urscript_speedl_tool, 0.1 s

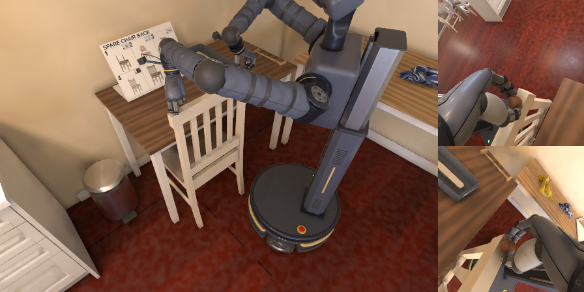R 97 671 1075, 0 99 -10, 69 7 72, 28, tips 15 25 124, 24 68 125, 7 67 126, -10 43 56, -22 41 51. L -193 666 824, -3 98 19, -15 -20 97, 27, tips 14 -25 124, 24 -66 126, 6 -67 126, -10 -43 56, -22 -42 51. Base. Camera 1641, -2 74 67, 100 2 0

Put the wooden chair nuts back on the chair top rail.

speedl(in_tool([0.001, 0.003, -0.008, 0.34, 0.21, -0.04]), a=5) # right
rq_move(151) # right
set_thumb([0.000, -0.018, 0.000]) # right
set_index([0.000, 0.016, 0.000]) # right
set_middle([0.000, 0.024, 0.000]) # right
set_ring([0.001, -0.012, 0.022]) # right
set_little([-0.007, 0.009, 0.013]) # right
speedl(in_tool([-0.006, 0.002, 0.006, 0.00, 0.00, 0.00]), a=5) # left
rq_move(149) # left
set_thumb([0.000, 0.023, 0.000]) # left
set_index([0.000, -0.030, 0.000]) # left
set_middle([0.000, -0.026, -0.001]) # left
set_ring([0.001, 0.012, 0.022]) # left
set_little([-0.002, 0.006, 0.023]) # left
set_base([0.000, 0.000, 0.00])
